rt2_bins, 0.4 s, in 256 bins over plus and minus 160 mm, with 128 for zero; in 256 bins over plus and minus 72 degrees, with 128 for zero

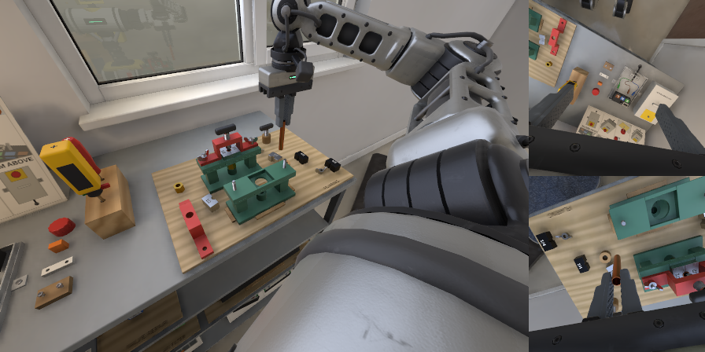R 356 -417 200, 0 0 -100, 33 94 0, 11. L 405 161 506, 0 0 -100, 0 100 0, 110. Base. Head -48 44. Camera 95 -61 427, 49 -53 -69, -74 -67 0

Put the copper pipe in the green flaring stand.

0 110 207 121 128 128 128 255 128 128 128 128 128 128 0 128 128 128 128 128
